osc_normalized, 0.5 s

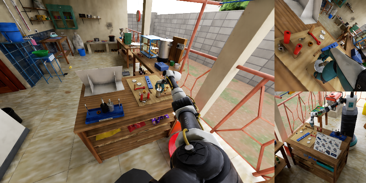R 479 -694 902, 0 0 -100, 100 -9 0, 41, tips 16 17 124, 24 74 126, 6 73 125, -10 41 58, -21 40 53. Base. Head -40 36. Camera 86 -63 1432, 59 -52 -62, -64 -76 3

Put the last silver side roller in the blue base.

[0.018, 0.047, 0.220, -0.001, -0.001, 0.008, 0.45, 0.000, 0.000, 0.000, 0.000, 0.000, 0.000, 0.000, 0.000, 0.000, -0.006, 0.004, -0.008, -0.002, 0.006, -0.010, 0.000, 0.000, 0.000, 0.000, 0.000]
